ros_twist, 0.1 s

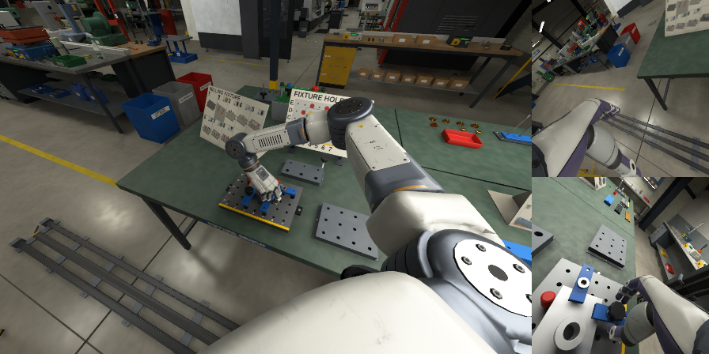R 480 -235 955, 0 1 -100, -90 -43 0, 44, tips 15 17 124, 24 77 125, 6 77 126, -10 40 66, -21 39 60. L 412 464 1216, 0 0 -100, -100 0 0, 96, tips 15 12 123, 21 -106 124, 4 -106 125, -13 -107 122, -28 -104 102. Base. Head -28 47. Camera 121 -37 1492, 61 -32 -73, -47 -88 0

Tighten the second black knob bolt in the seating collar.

right_twist: {linear: {x: 0.000, y: 0.000, z: 0.000}, angular: {x: 0.00, y: 0.00, z: 0.00}}
right_gripper: {position: 0.036}
right_thumb: {thumb_x: 0.000, thumb_y: 0.068, thumb_z: 0.000}
right_index: {index_x: 0.000, index_y: -0.068, index_z: 0.000}
right_middle: {middle_x: 0.000, middle_y: -0.079, middle_z: 0.000}
right_ring: {ring_x: 0.000, ring_y: 0.000, ring_z: 0.000}
right_little: {little_x: 0.000, little_y: 0.000, little_z: 0.000}
left_twist: {linear: {x: 0.000, y: 0.000, z: 0.000}, angular: {x: 0.00, y: 0.00, z: 0.00}}
left_gripper: {position: 0.096}
left_thumb: {thumb_x: 0.000, thumb_y: 0.000, thumb_z: 0.000}
left_index: {index_x: 0.000, index_y: 0.000, index_z: 0.000}
left_middle: {middle_x: 0.000, middle_y: 0.000, middle_z: 0.000}
left_ring: {ring_x: 0.000, ring_y: 0.000, ring_z: 0.000}
left_little: {little_x: 0.000, little_y: 0.000, little_z: 0.000}
cmd_vel: {linear: {x: 0.000, y: 0.000}, angular: {z: 0.00}}
head: {pan: 0.00, tilt: 0.00}
